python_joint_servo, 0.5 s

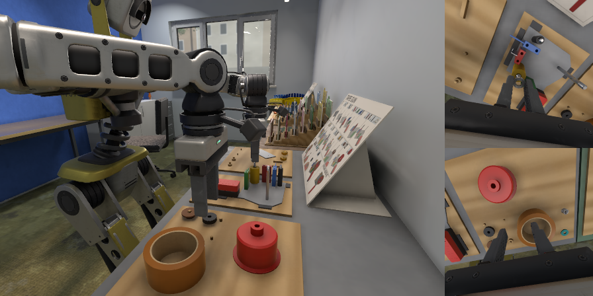R joints 95 61 -99 111 -89 85 -131, 410 -267 123, 0 0 -100, 1 -100 0, 44. L joints 79 24 -84 96 -100 93 -93, 437 59 94, 0 0 -100, 27 -96 0, 21. Torso joints 381. Base. Camera 542 -583 323, -29 91 -30, 95 30 -2
right.servo_j([1.660, 1.070, -1.728, 1.945, -1.561, 1.483, -2.280])
right.gripper.move(0.044)
left.servo_j([1.373, 0.414, -1.463, 1.670, -1.750, 1.619, -1.626])
left.gripper.move(0.021)
torso.move(0.381)
base.move(0.000, 0.000, 0.000)

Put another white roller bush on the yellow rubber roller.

left.servo_j([1.362, 0.416, -1.471, 1.663, -1.762, 1.605, -1.633])
left.gripper.move(0.000)
